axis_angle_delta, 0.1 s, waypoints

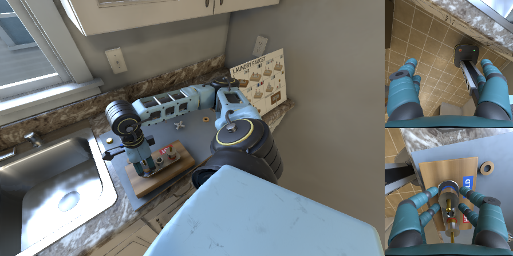R 352 -227 100, 0 0 -100, 83 -55 0, 38, tips 19 -27 131, 19 27 131, -19 27 131, -19 -26 131. L 350 321 329, 0 0 -100, 0 -100 0, 112, tips 19 66 131, 19 -66 131, -19 -66 131, -19 66 131. Base. Head -63 47. Camera 89 -71 564, 31 -61 -73, -89 -45 0

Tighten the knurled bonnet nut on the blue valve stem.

right position: -0.1 0.0 0.0; rotation: 0.00 0.00 1.00 24.4; gripper: 3.8; thumb: 0.0 0.0 0.0; index: 0.0 0.0 0.0; middle: 0.0 0.0 0.0; ring: 0.0 -0.1 0.0
left position: 0.0 0.0 0.0; rotation: 0.40 -0.87 -0.29 0.1
base: 0.0 0.0 0.0
head: 0.7 0.0
